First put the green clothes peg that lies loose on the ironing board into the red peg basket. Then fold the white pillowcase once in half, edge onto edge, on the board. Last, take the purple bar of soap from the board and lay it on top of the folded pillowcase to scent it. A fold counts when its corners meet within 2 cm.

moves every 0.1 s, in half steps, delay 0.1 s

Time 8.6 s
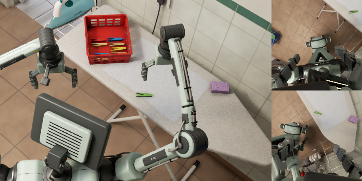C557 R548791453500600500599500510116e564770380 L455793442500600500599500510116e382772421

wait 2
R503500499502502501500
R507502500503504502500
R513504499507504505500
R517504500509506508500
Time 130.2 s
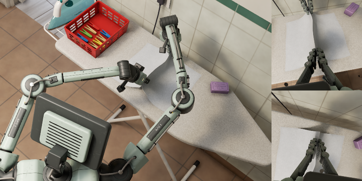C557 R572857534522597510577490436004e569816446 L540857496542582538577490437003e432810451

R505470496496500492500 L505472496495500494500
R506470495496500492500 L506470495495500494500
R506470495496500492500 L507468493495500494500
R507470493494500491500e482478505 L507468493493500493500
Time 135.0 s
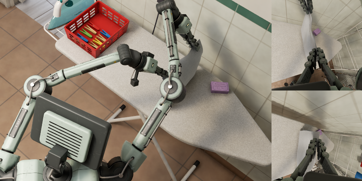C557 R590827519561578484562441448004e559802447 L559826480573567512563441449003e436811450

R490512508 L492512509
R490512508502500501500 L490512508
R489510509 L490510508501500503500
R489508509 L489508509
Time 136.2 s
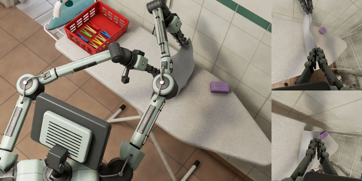C557 R580834527560579485563442448004e552806454 L549834488572568513564443448003e428816454

R480516515502500501500 L480516515
R480518515 L481516516
R481518516 L481518516501500503500
R481518516 L481520514
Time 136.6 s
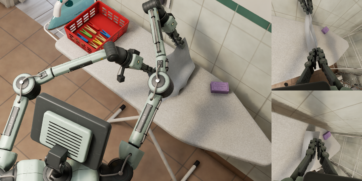C557 R576838531559579485563443447004e548808457 L545837492572569513564443448003e424818455

R483520515 L483520515
R484522513501500503500 L481520516502500501500
R483524515 L481522516
R483522515 L483524515
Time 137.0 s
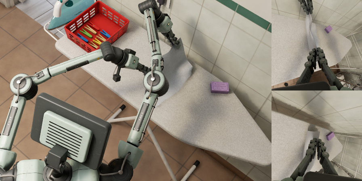C557 R572843534558580485564444447004e544811460 L541842495571569514564444448003e420821457

R481524514 L483524515
R482524512502500501500 L484524513
R484524513 L485526511502500501500
R484524513 L485526511
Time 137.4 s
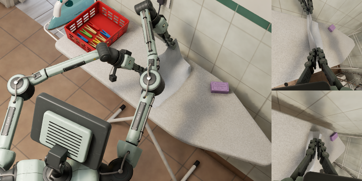C557 R568848537558580486564444447004e541814462 L537848498571569514565445447003e417824458

R484524513 L484524513
R486524513502498501500 L484524513
R488526511 L486524513501500503500
R488524511502500501500 L488524511
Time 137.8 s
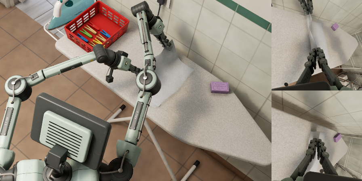C557 R565854540558581487564445447004e538817464 L534853501570570515565445447003e414827459

R488524511 L487524508
R488524511 L487524508
R489524509 L489524509
R489524509 L489524509502500501500
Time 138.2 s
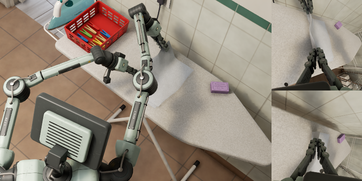C557 R562859542557581487564445446004e535820466 L531859503570570515565446447003e412831460

R489520509502500501500 L489522509
R490520508 L489520509
R490520508 L490518508
R490518508 L492518509
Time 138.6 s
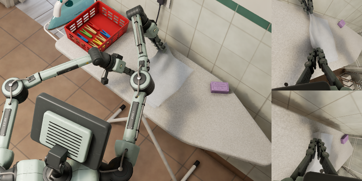C557 R560864544557581487565446446004e532823467 L528863505570570515566446447003e410833460

R490516508 L492516509
R492516509 L490514508502500501500
R492514509502500501500 L490514508
R492512509 L490514508
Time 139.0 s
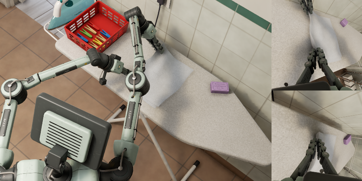C557 R558867546557581488565447446004e528826469 L526867507569570516566447446003e408835460

R493512507 L493512507
R493510507 L494510505
R498506503
L500502500
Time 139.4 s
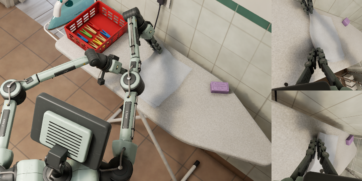C557 R556870547556582488565447446004e524828470 L525869508569570516566447446003e407837460

hold
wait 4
R500500500500500500516 L500500500500500500517
hold
hold
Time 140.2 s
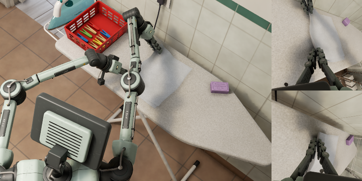C557 R556870547557582488565447446005e524828470 L525869508569570516566447446003e407837460

hold
hold
hold
hold
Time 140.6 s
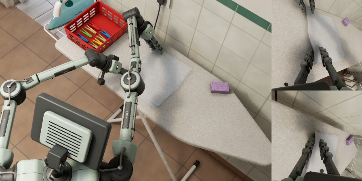C557 R556870547557582488565447446020e524828470 L525869508569570516566447446020e407837460

hold
R495496504502498501500 L495496504501500503500
R490492510504498501500 L490494508502500504500
R486490513509498501500 L488492511504500505500
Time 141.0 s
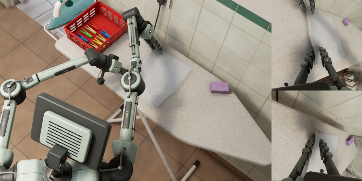C557 R556869548556582490566448445020e523827470 L524868509568571516566448446020e407836460

R484492513511496502500e536474491 L484490513505500506500
R485490514514496505500 L483490515509500508500
R480490515515496506500 L480488515509500511500
R478486514516496509500 L480486515509500511500
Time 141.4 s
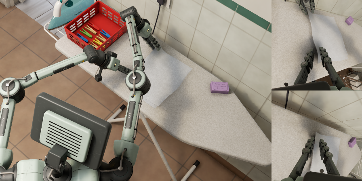C557 R551867551554584500569455442020e531822467 L520866512564574520570456443020e407832460

R480482515518496510500 L481482516511500512500
R480474511516496511500 L480476511513500516500
R479468505517498514500 L478468504514500519500
R480458501521500519500 L478458497517500521500
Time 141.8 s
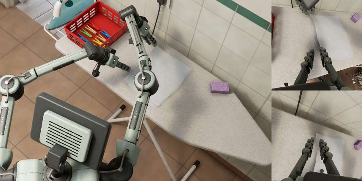C557 R547861554547587512573469439020e539817464 L515861515555579527574470440020e407824459

R482450497522498520500e553468469 L477450491518500522500
R485448490518498520500 L478448482517500521500e501436481
R487454484514500519500 L480454479515498517500
R494472488 L487472486508498510500
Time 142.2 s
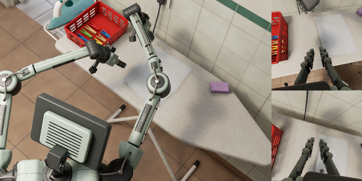C557 R543850552534591526577489437020e550811457 L511849511542582539577490437020e407811455

R499494497502500504500 L496494495
hold
hold
L501498498
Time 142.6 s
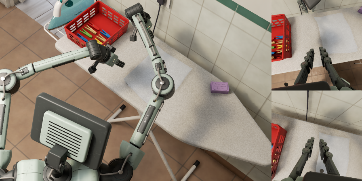C557 R543849551532591527577492436020e552811456 L510849511541583539578491437020e407810455

hold
L504506501500500500489
L514514497501502503500
L522522496500502507500
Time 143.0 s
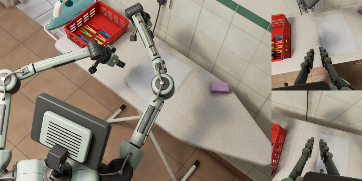C557 R543849551532591527577491436020e552811456 L511850511540583539577492437020e409810455

L525528495499500509500
L527530497497500508500
L529532496498500506500
L531532494500500507500
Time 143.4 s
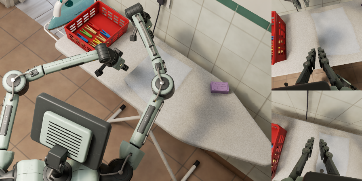C557 R543849551532591527577491436020e552811456 L518857510535586537577496437009e418812455

L531528494500502507500
L527526497498502506500
L522524496498500506500
L515518496499500504500
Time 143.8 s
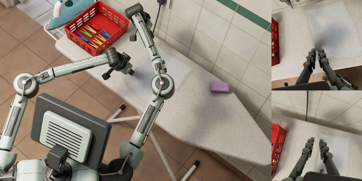C557 R543849551532591527577491436020e552811456 L524863509531588536577499436009e426815454

hold
hold
hold
L502502501
L502506501
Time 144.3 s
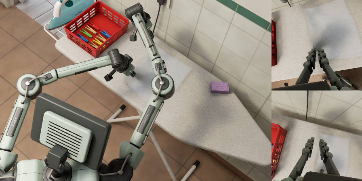C557 R543849551532591527577491436020e552811456 L524864508530588536577500436009e428815454

L502510501
L501512503
L498512503
L498510503
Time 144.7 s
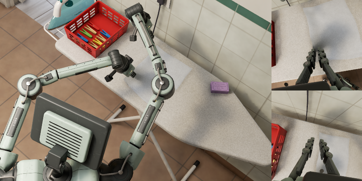C557 R543849551532591527577491436020e552811456 L525866509530588536577500436009e428816454

L498510503
L496510502
L496510502
L498510503
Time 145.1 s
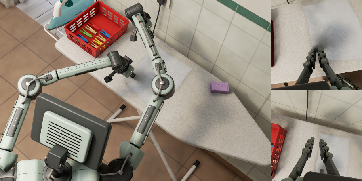C557 R543849551532591527577491436020e552811456 L524868509530588536577500436009e427817455

L499510502
L496510502
L496510502
L497510501
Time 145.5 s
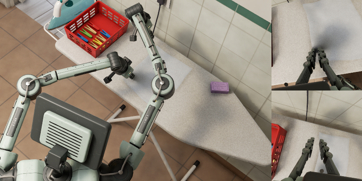C557 R543849551532591527577491436020e552811456 L523870510530588536577500436009e426819455

L499508502
L499508502
hold
hold
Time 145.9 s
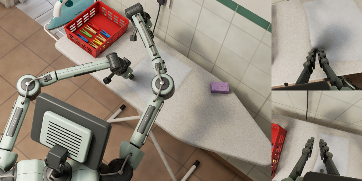C557 R543849551532591527577491436020e552811456 L523872510530588536577500436009e426819455

L500500500
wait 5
R515500493499500502487 L499484497500500500503
R531502487498500503500 L498468492501500498503
R541502482498500506500 L498464489503500499503
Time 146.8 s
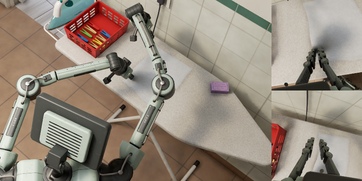C557 R545849550532591526577492436020e554811455 L523870510530588536577500436009e425817455

R541502482498500506500 L499468487503500499503
R544504482498500506500 L504478483501500496494
R547506481497500508500 L509490477499500494500
R548508480497500508500 L515496471498500492500
